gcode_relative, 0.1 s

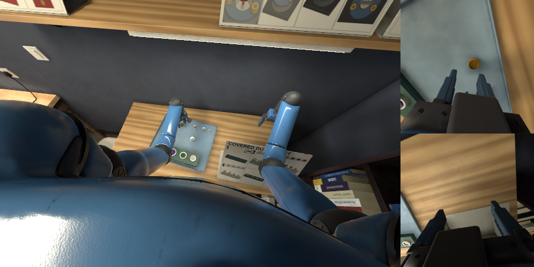R 575 -277 211, 0 0 -100, 0 -100 0, 94. L 541 270 63, 0 0 -100, 82 -57 0, 43. Base. Camera 92 16 892, 44 11 -89, 25 -97 0

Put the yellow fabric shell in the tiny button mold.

T2 G91 G1 X4.9 Y2.3 Z-4.6
